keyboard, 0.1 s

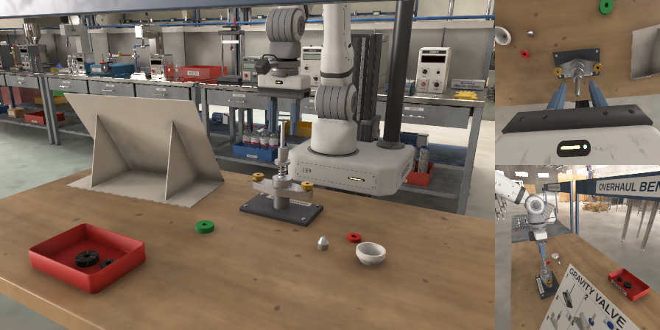R 79 211 910, -1 100 0, -86 0 51, 44. Base. Camera 420, 0 31 95, 100 1 0

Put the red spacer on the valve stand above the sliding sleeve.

> r13
